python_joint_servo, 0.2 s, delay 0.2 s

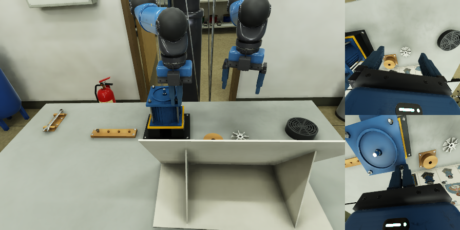R joints -22 20 79 0 -99 25, 523 -38 164, 0 0 -100, 5 100 0, 9. L joints -7 5 101 0 -105 -13, 460 171 169, 0 0 -100, 34 94 0, 94. Torso joints 840. Camera 1042 -4 525, -78 -7 -63, -5 100 -6
right.servo_j([-0.383, 0.342, 1.385, -0.001, -1.725, 0.437])
right.gripper.move(0.009)
left.servo_j([-0.117, 0.080, 1.754, 0.001, -1.835, -0.228])
left.gripper.move(0.094)
torso.move(0.840)

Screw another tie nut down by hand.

right.servo_j([-0.381, 0.333, 1.400, -0.004, -1.730, 0.822])
right.gripper.move(0.008)
left.servo_j([-0.116, 0.078, 1.757, 0.001, -1.835, -0.228])
